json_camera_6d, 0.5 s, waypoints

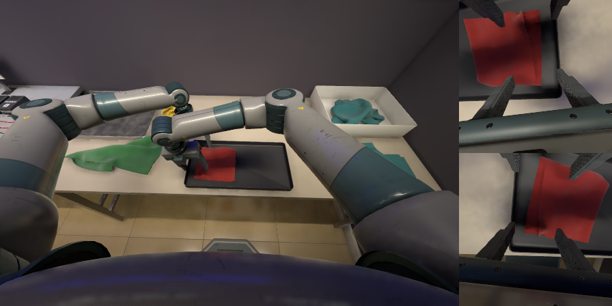R -145 60 700, 17 47 86, 99 -6 -16, 82. L -140 -37 765, 16 64 75, -99 8 15, 88. Base. Camera 684, 0 -56 -83
{"right": {"position": [-0.145, 0.060, 0.700], "rotation": [0.023, -0.878, 0.477, 0.986, -0.060, -0.157], "gripper": 0.082}, "left": {"position": [-0.140, -0.037, 0.765], "rotation": [-0.040, 0.765, -0.643, -0.986, 0.076, 0.151], "gripper": 0.088}, "base": [0.000, 0.000, 0.000]}

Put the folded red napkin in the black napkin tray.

{"right": {"position": [-0.110, 0.092, 0.719], "rotation": [0.034, -0.829, 0.558, 0.999, 0.050, 0.013], "gripper": 0.041}, "left": {"position": [-0.113, -0.025, 0.798], "rotation": [-0.039, 0.825, -0.564, -0.999, -0.046, 0.003], "gripper": 0.040}, "base": [0.000, 0.000, 0.000]}
